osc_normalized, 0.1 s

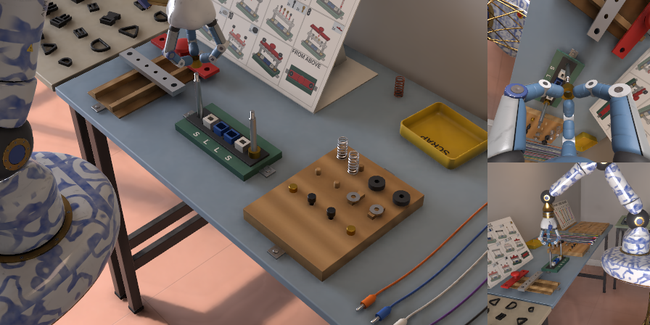R 505 111 154, 0 0 -100, 100 -2 0, 17, tips 0 -17 132, 14 8 132, -14 8 132. Base. Camera -204 -871 988, 47 57 -67, 74 -67 -5

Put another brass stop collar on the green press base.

[0.000, -0.001, -0.009, 0.000, 0.000, 0.000, 0.97, 0.000, 0.000, 0.000, 0.000, 0.000, 0.000, 0.000, 0.000, 0.000, 0.000, 0.000, 0.000]
